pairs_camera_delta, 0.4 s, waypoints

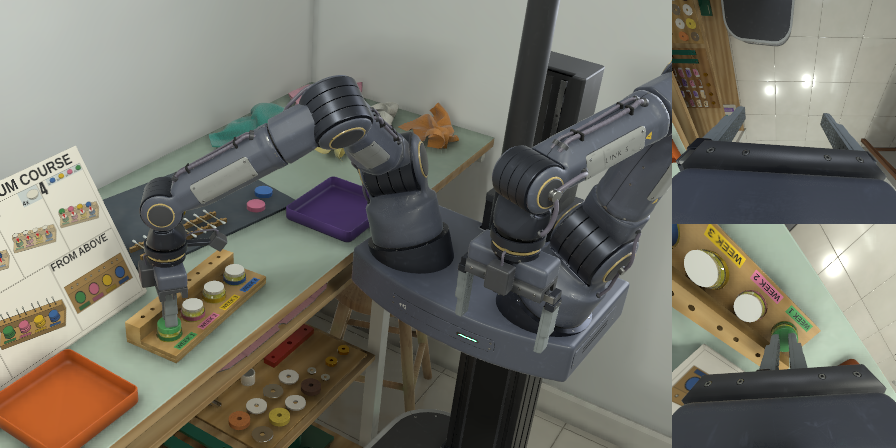R -286 159 1483, -5 86 52, 34 50 -80, 12. L 225 136 1174, -5 85 52, 79 35 -50, 110. Base. Camera 977, 5 -85 -52

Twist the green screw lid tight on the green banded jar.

R: position x=-2 y=+12 z=+7 rotation rx=-2.7 ry=+43.5 rz=+26.2 grip=-1 | L: position x=-1 y=+0 z=+0 rotation rx=+0.0 ry=+0.1 rz=-0.1 | base forward=+0 left=+0 turn_left=+0.0
